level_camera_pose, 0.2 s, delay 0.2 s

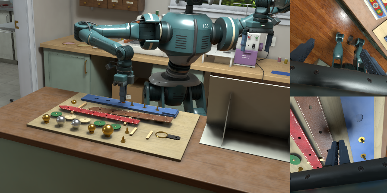R -68 507 1301, 0 100 -1, 35 1 94, 5. L 512 259 1380, 0 100 0, -97 0 -23, 110. Base. Camera 581, 2 35 94, 100 -6 0
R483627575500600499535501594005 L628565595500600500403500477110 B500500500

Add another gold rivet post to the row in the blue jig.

R478631592500600500533500594000
